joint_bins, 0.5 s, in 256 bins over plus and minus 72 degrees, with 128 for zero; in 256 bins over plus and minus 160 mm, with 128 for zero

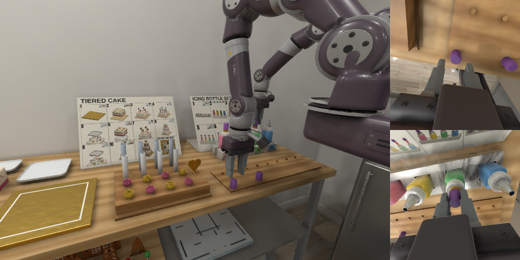R joints -18 49 22 64 0 44 17, 534 -35 158, 0 0 -100, 2 -100 0, 22. L joints 18 40 32 123 0 -14 -16, 280 261 71, 0 0 -100, 3 -100 0, 36. Torso joints 844. Base. Camera -160 608 376, 87 -39 -29, -40 -92 3

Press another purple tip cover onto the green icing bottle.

128 128 128 128 128 128 128 98 127 135 130 122 128 125 129 99 128 128 128 128
